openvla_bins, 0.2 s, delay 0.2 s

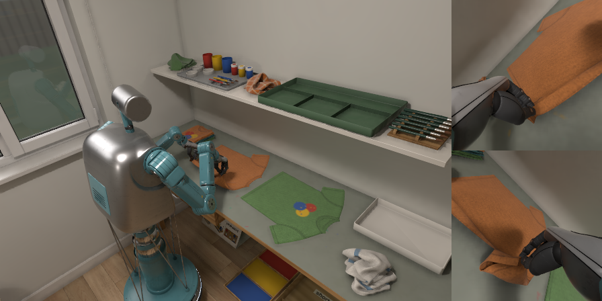R -29 124 1687, 1 89 46, 74 -31 60, 0, tips 15 49 120, 21 56 125, 4 45 120. L -207 50 1924, -1 89 45, -74 30 -61, 0, tips 18 -43 123, 22 -56 126, 7 -51 124. Base. Camera 1875, -9 -85 -52

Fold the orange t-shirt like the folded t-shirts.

142 117 136 123 125 133 0 128 128 128 128 128 128 128 128 128 134 123 130 123 125 133 0 128 128 128 128 128 128 128 128 128 128 128 128
